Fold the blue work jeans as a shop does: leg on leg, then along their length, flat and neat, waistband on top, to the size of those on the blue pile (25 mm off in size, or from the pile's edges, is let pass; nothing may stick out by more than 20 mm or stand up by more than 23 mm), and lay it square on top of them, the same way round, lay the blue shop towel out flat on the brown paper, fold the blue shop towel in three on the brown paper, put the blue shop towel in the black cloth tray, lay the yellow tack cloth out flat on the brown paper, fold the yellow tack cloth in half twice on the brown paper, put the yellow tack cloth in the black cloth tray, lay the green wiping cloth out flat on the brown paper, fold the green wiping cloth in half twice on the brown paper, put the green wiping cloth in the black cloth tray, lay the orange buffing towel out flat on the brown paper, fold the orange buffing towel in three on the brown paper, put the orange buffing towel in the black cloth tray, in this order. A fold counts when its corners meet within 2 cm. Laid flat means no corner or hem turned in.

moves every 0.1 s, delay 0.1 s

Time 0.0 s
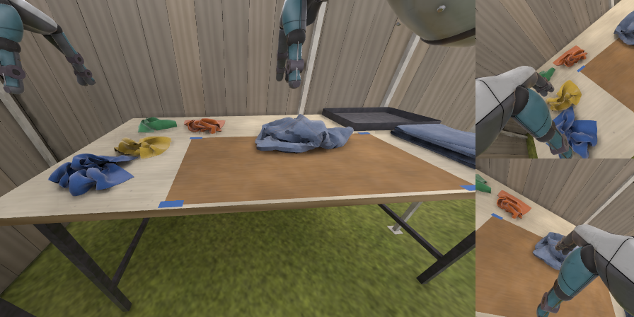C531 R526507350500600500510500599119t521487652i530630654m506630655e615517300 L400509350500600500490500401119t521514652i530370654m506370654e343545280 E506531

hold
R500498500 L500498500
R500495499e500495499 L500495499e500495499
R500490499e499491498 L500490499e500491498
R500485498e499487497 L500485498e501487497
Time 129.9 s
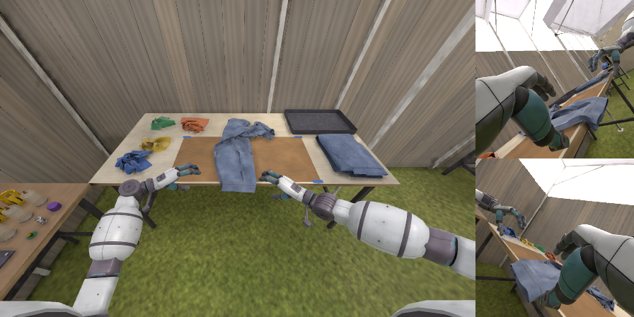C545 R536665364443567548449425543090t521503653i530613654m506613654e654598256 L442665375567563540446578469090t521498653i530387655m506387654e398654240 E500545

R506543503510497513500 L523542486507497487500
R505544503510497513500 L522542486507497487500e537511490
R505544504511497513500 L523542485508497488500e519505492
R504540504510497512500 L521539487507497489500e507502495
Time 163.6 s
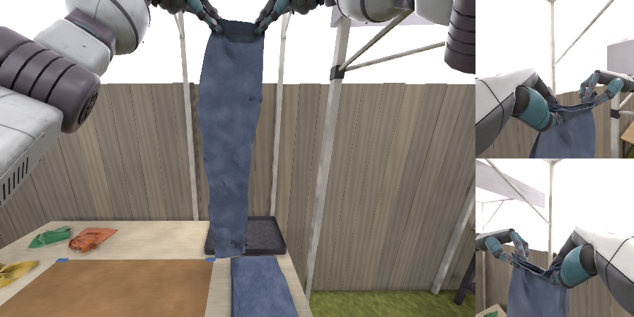C514 R517419423423561520473440575001t515545654i526564655m506567656e576469303 L481419423577561519472559425001t521456654i531435656m506436655e422488321 E500514

hold
L498500500
hold
R500500499 L499499499
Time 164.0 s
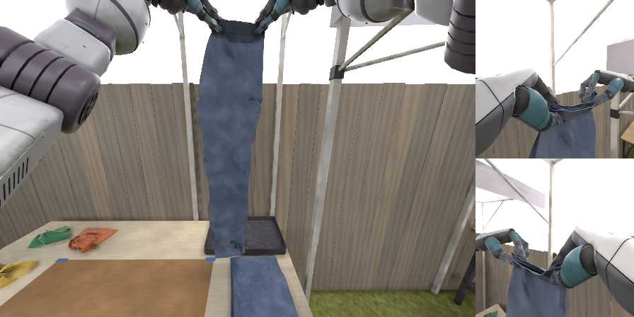C514 R517419423423561520473440575001t515545654i526564655m506567656e576469303 L482419423577561519472559424001t521456654i531435656m506436655e422488321 E500514

hold
hold
hold
hold
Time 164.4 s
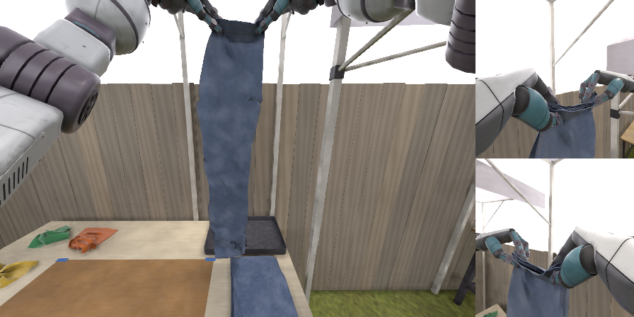C514 R517419423423561520473440575001t515545654i526564655m506567656e576469303 L482419423577561519472559425001t521456654i531435656m506436655e422488321 E500514

hold
hold
R500499499
hold
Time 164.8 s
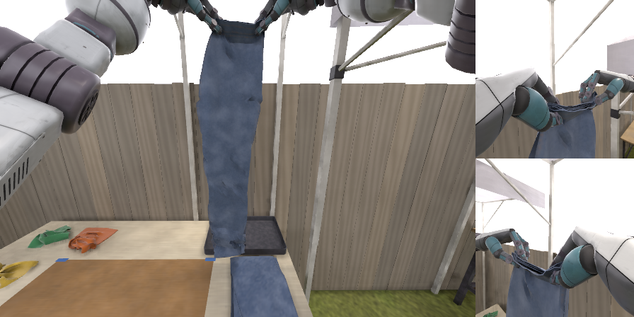C514 R517419423423561520473440575001t515545654i526564655m506567656e576469302 L482419423577561519472559424001t521456654i531435656m506436655e422489321 E500514

hold
L500499498
R500500499 L500499499
hold
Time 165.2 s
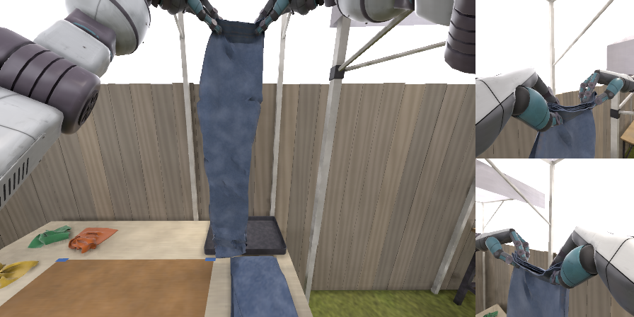C514 R517419423423561520473440575001t515545654i526564655m506567656e576469303 L482419423577561519472559424001t521456654i531435655m506436655e422489321 E500514

hold
hold
hold
hold
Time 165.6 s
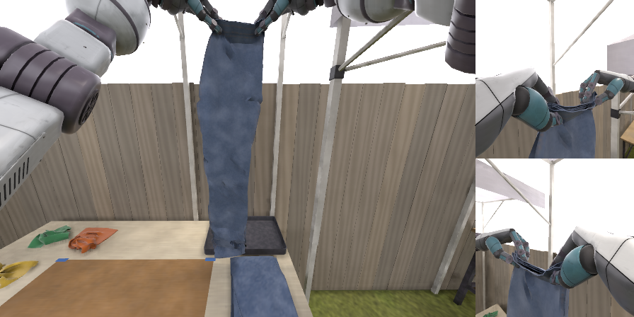C514 R517419423423561520473440575001t515545654i526564655m506567656e576469303 L482419423577561519472559424001t521456654i531435655m506436655e422489321 E500514

E500501
E500512
E500530
E500542
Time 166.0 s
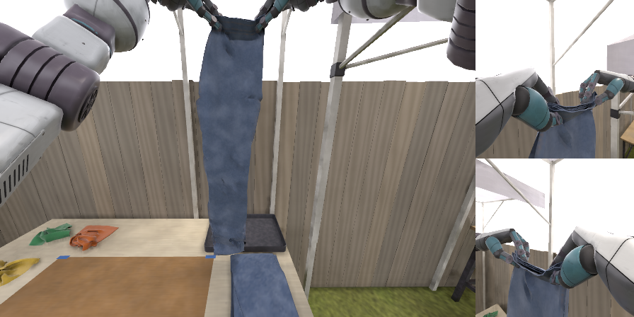C516 R517419423423561520473440575001t515545654i526564655m506567656e576468303 L482419423577561519472559425001t521456654i531435655m506436655e422488321 E500516

E500537
hold
hold
hold
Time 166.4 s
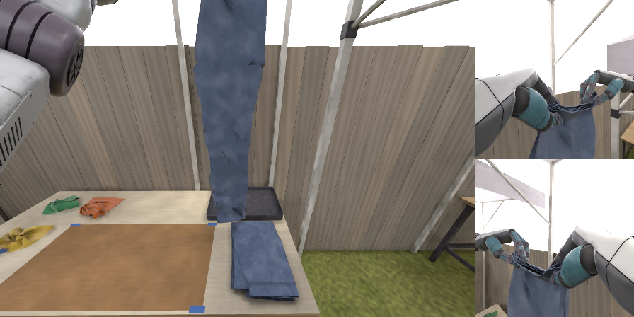C524 R517416423423561520473440575001t515545654i526564655m506567656e576466303 L482416423577561519472559424001t521456654i531435655m506436655e422485321 E500524

hold
hold
hold
hold
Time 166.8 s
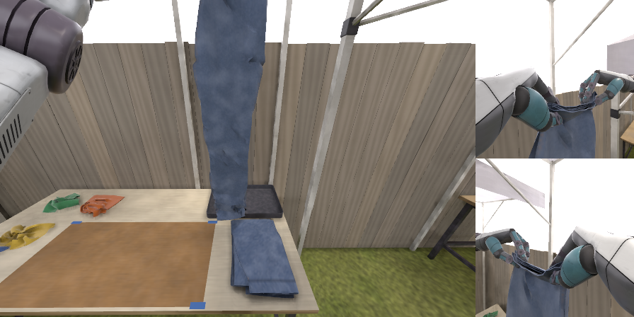C524 R517416423423561520473440575001t515545654i526564655m506567656e576465303 L482416423577561519472559425001t521456654i531435655m506436655e422485321 E500524

hold
hold
hold
hold
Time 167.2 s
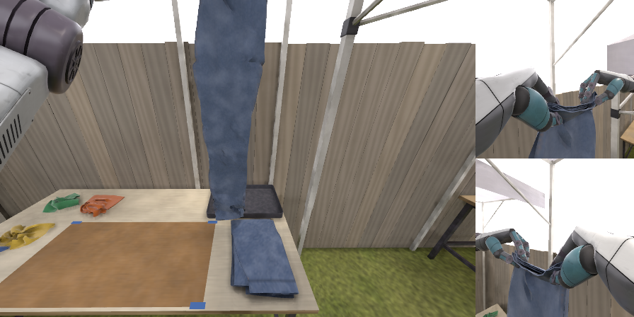C524 R517416423423561520473440575001t515545654i526564655m506567656e576465303 L482416423577561519472559424001t521456654i531435655m506436655e422485321 E500524

hold
hold
hold
hold
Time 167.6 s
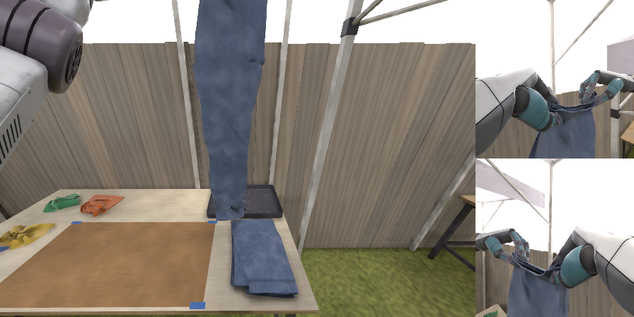C524 R517416423423561520473440575001t515545654i526564655m506567656e576465303 L482416423577561519472559425001t521456654i531435655m506436655e422485321 E500524

hold
hold
hold
hold
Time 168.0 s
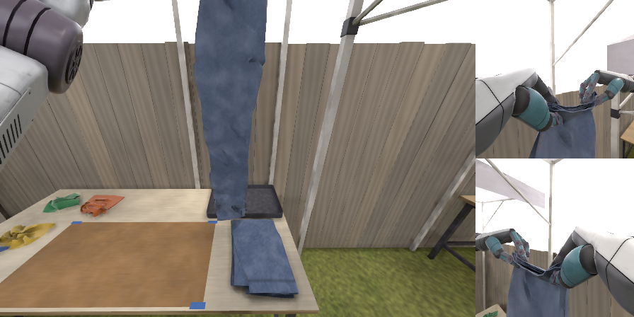C524 R517416423423561520473440575001t515545654i526564655m506567656e576465303 L482416423577561519472559424001t521456654i531435655m506436655e422485321 E500524

hold
hold
hold
B499503500
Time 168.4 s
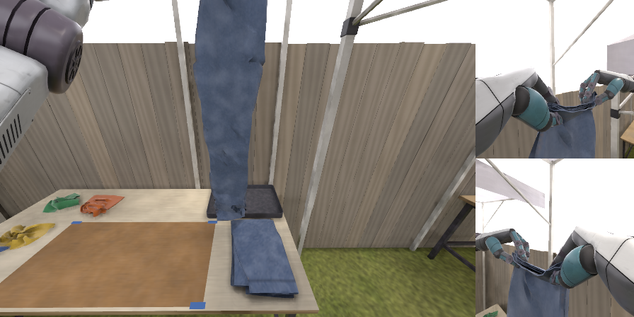C524 R517416423423561520473440575001t515545654i526564655m506567656e576465303 L482416423577561519472559424001t521456654i531435655m506436655e422485321 E500524

B497507500
B496511500
B495515500
B493518500
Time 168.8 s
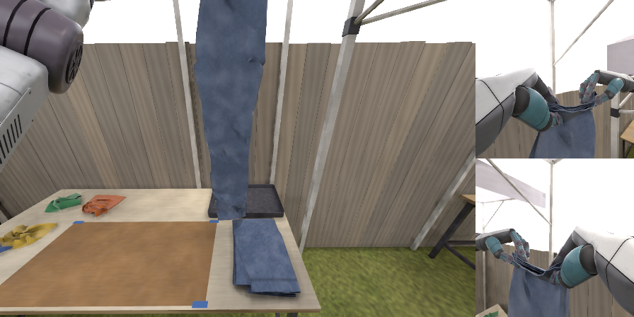C524 R517416423423561520473440575001t515545654i526564655m506567656e576466303 L482416423577561519472559424001t521456654i531435655m506436655e422485321 E500524

B492521500
R499499498 B491525501
B489528501
B488530500
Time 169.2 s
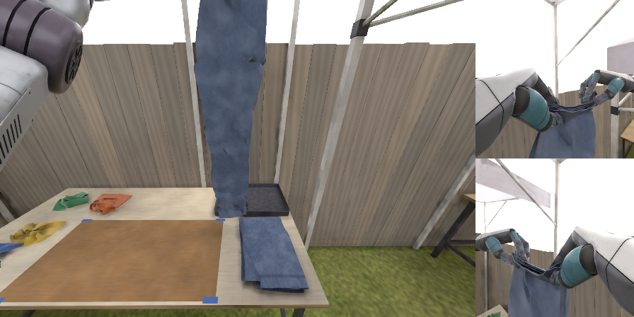C524 R517416423423561520473440575001t515545654i526564655m506567656e577466303 L482416423577561519472559424001t521456654i531435655m506436655e424485321 E500524

B488532500
B487534500
B487536500
B486537500
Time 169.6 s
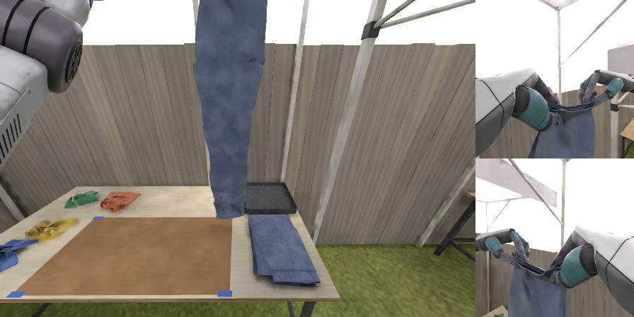C524 R517416423423561520473440575001t515545654i526564655m506567656e578465303 L482416423577561519472559425001t521456654i531435655m506436655e424485321 E500524

B486538501
B486538501
B486538500
B486537500
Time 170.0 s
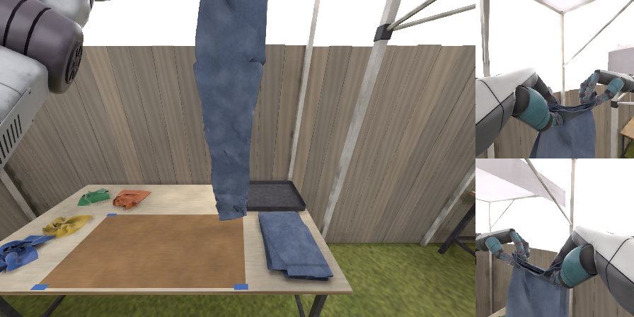C524 R517416423423561520473440575001t515545654i526564655m506567656e578466304 L482416423577561519472559424001t521456654i531435655m506436655e425485322 E500524

B486536500
B486535501
B487534500
B488531500
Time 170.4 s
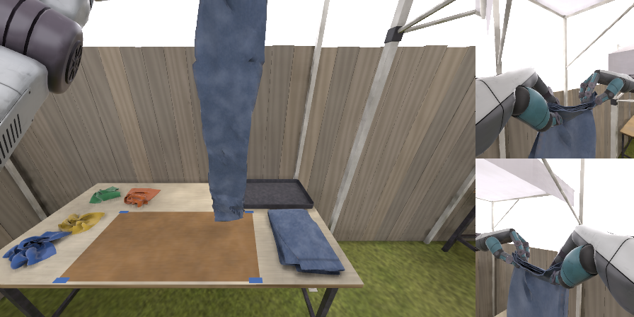C524 R517416423423561520473440575001t515545654i526564655m506567656e578466304 L482416423577561519472559425001t521456654i531435655m506436655e424485322 E500524

B489529500
R502500500 B491526501
B492523500
B493519500
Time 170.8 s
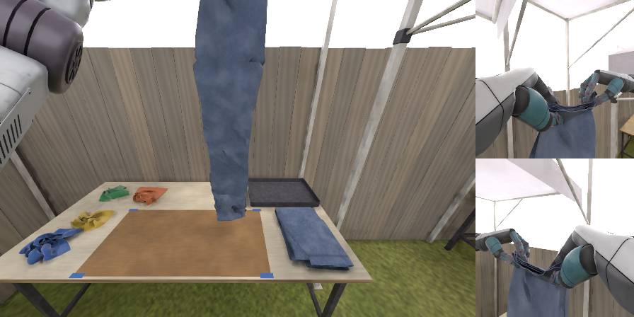C524 R517416423423561520472440575001t515545654i526564655m506567656e578466303 L481416423577561519472559425001t520456654i531435655m506436655e424485322 E500524

B494516500
B495513500
B496509500
B498505500
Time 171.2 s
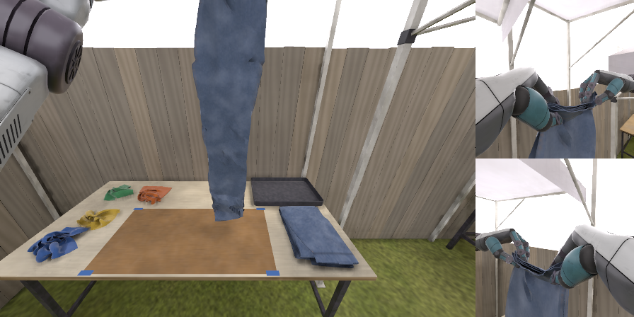C524 R517416423423561520473440575001t515545654i526564655m506567656e577466303 L482416423577561519472559425001t520456654i531435655m506436655e423485321 E500524

hold
hold
hold
hold
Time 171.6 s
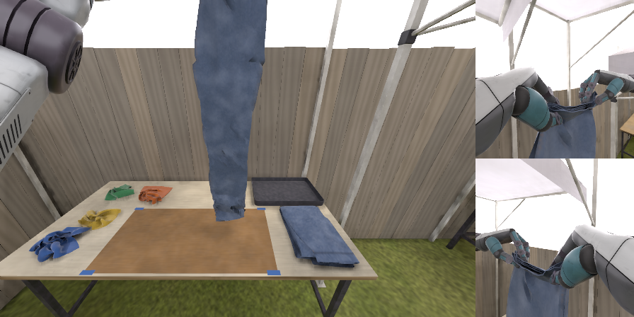C524 R517416423423561520473440575001t515545654i526564655m506567656e576465303 L482416423577561519472559424001t521456654i531435655m506436655e422485321 E500524

hold
hold
hold
hold
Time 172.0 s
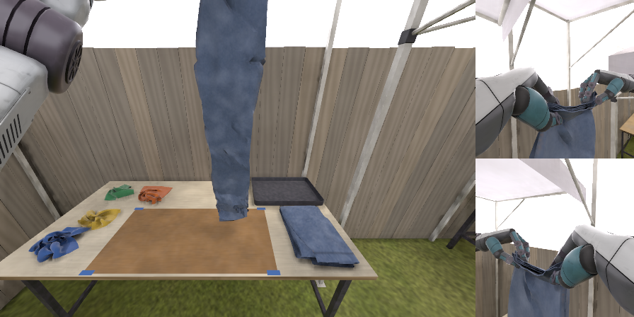C524 R517415423423561520473440575001t515545654i526564655m506567656e576465303 L482416423577561519472559425001t520456654i531435655m506436655e423485321 E500524

hold
hold
hold
hold
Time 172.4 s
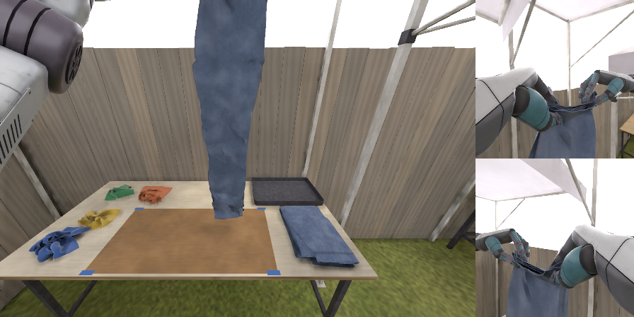C524 R517416423423561520473440575001t515545654i526564655m506567656e576466303 L482416423577561519472559424001t520456654i531435655m506436655e422485321 E500524

hold
hold
hold
hold
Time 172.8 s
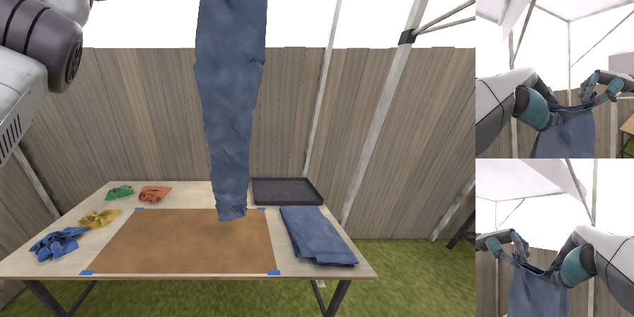C524 R517415423423561520473440575001t515545654i526564655m506567656e576465303 L482416423577561519472559425001t520456654i531435655m506436655e422485321 E500524

hold
hold
R500499499
hold
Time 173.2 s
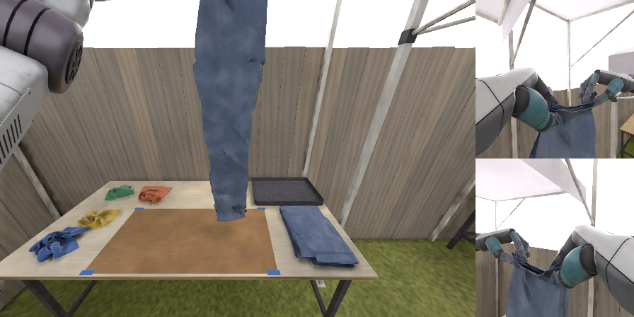C524 R517416423423561520473440575001t515545654i526564655m506567656e576466303 L482416423577561519472559424001t520456654i531435655m506436655e422485321 E500524

hold
hold
L500499499
hold
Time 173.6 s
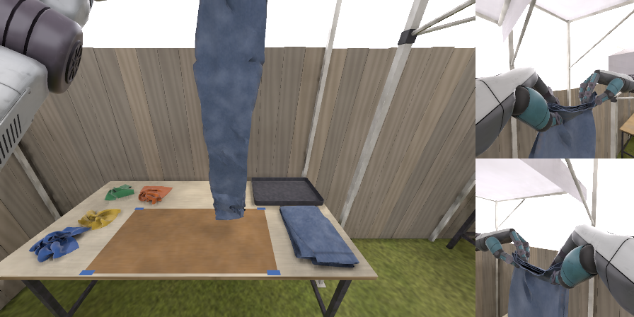C524 R517415423423561520473440575001t515545654i526564655m506567656e576466303 L482416423577561519472559425001t520456654i531435655m506436655e422485321 E500524

hold
hold
hold
hold
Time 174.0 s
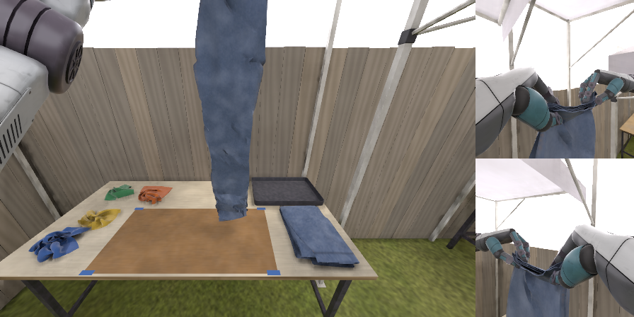C524 R517416423423561520473440575001t515545654i526564655m506567656e576466303 L482416423577561519472559424001t520456654i531435655m506436655e422485321 E500524

hold
hold
hold
hold
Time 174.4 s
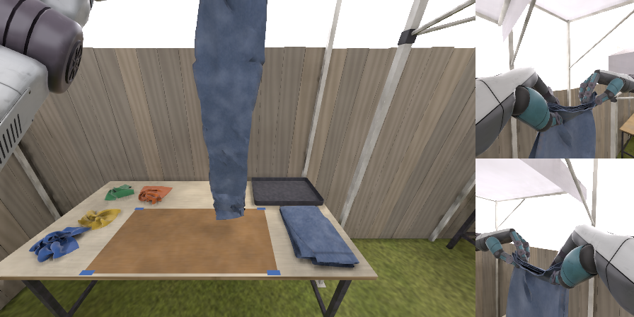C524 R517416423423561520473440575001t515545654i526564655m506567656e576466303 L482416423577561519472559425001t520456654i531435655m506436655e423485321 E500524

hold
hold
hold
hold
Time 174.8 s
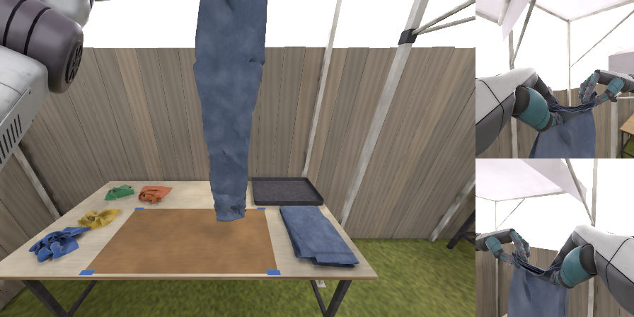C524 R517416423423561520473440575001t515545654i526564655m506567656e576466303 L482416423577561519472559424001t520456654i531435655m506436655e422485321 E500524

hold
hold
hold
hold
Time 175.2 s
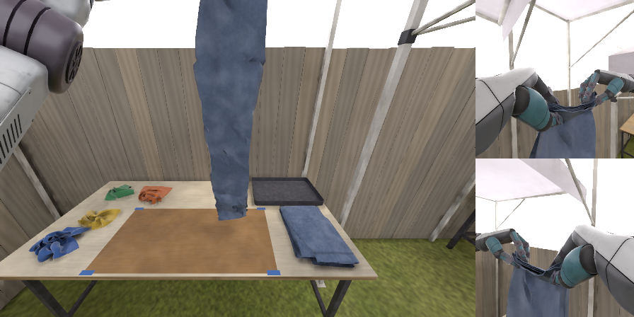C524 R517416423423561520473440575001t515545654i526564655m506567656e576466303 L482416423577561519472559425001t520456654i531435655m506436655e422485321 E500524

hold
hold
hold
hold
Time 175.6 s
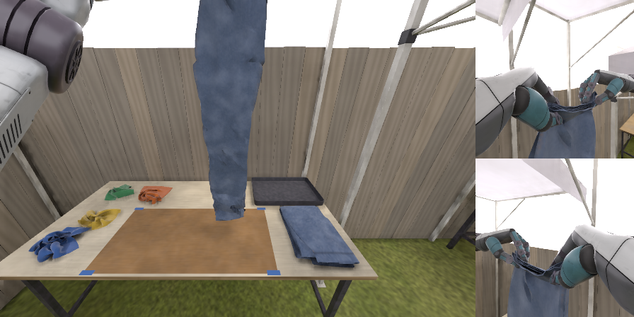C524 R517416423423561520473440575001t515545654i526564655m506567656e576466303 L482416423577561519472559424001t520456654i531435655m506436655e423485321 E500524

hold
hold
hold
hold
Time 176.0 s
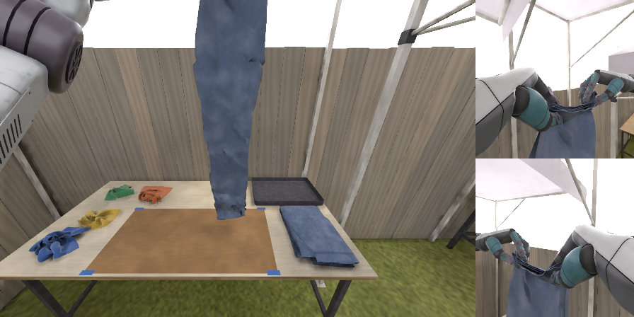C524 R517416423423561520473440575001t515545654i526564655m506567656e576466303 L482416423577561519472559424001t520456654i531435655m506436655e422485321 E500524

hold
hold
hold
hold
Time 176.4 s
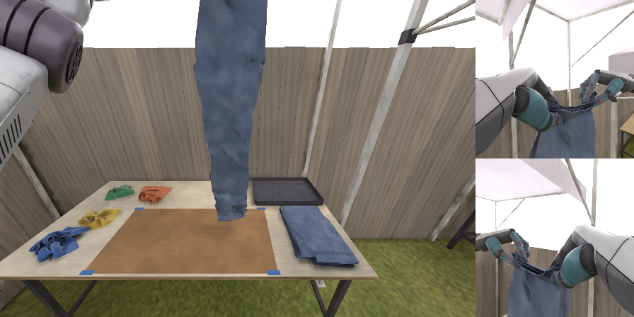C524 R517416423423561520473440575001t515545654i526564655m506567656e576466303 L482416423577561519472559424001t520456654i531435655m506436655e422485321 E500524

hold
hold
hold
hold
